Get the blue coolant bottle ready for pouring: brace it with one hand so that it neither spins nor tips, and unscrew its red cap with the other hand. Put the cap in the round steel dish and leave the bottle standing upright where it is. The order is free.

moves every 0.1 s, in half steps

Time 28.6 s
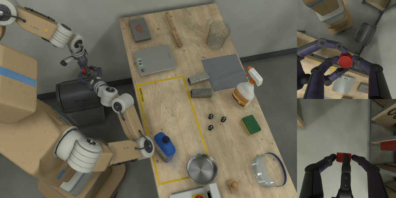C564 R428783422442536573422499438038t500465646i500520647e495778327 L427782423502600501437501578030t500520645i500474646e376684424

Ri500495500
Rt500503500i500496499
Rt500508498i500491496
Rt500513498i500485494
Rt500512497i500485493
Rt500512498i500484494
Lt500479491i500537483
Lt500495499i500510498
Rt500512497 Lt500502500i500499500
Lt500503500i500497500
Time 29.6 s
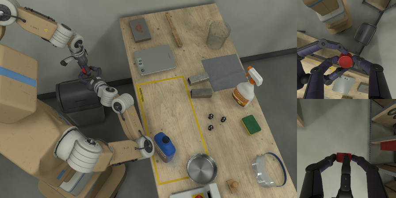C564 R428783422442536573422499438033t500468646i500518646e495778327 L427781423502600501437501578034t500523645i500472647e376684424

Lt500508500i500494500
Lt500515500i500488500
Li500489500
Lt500508501i500495500
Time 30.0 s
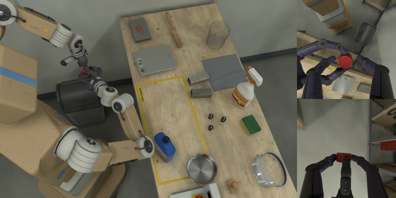C564 R428783422442536573422499438033t500468646i500518646e495778327 L427782423502600501437501578058t500537645i500462647e376684424

hold
hold
L496490497
L496470497
R503496496 L498446500
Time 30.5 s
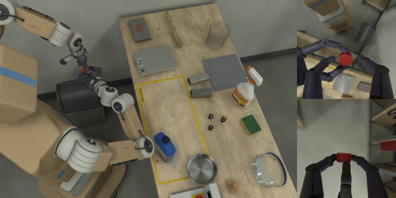C564 R428783422442536573422499438033t500468646i500518646e495778327 L427779423502600501437501578059t500538646i500462647e375683423

R520494491498504500500 L498428500
R541490484496506499500 L498422498
R562488477496510499500 L496436497
R579486469496512497500 L498458498
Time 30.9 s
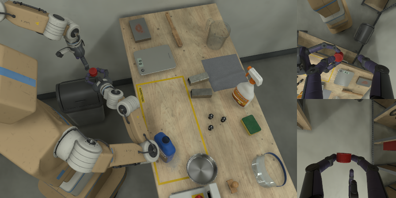C564 R439782418446538575418498442033t500468646i500518646e500775322 L428764423503600501437501578059t500538646i500463647e372676419

R592486465494514497500 L498480500
R596486463492514497500
R600484464492516497500
R600482466494516497500
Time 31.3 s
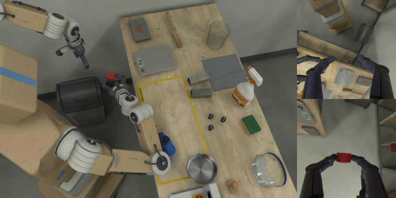C564 R458780411454543578413497451033t500468646i500518646e510766309 L428763423502600501437501578059t500538646i500463647e371675418

R602480466494514497500
R602482464494514497500
R602482464494516497500
R598484464494516497500
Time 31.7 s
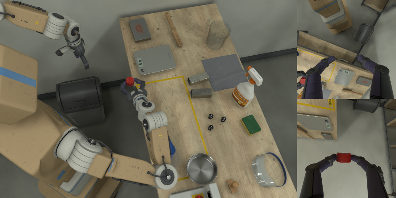C564 R483776403465547581408497462033t500468646i500518646e515755295 L428763423502600501437501578059t500538646i500463647e371675418

R596484461492518497500
R599484460492518497500
R599484456492520499500
R598484453492524499500
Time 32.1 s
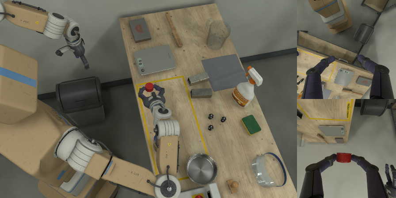C564 R505773395477552582403496475033t500468646i500518646e517743284 L428763423502600501437501578059t500538646i500463647e371675419

R594486451492526499500
R593488447492528499500
R591490442492530499500
R587490440492534501500
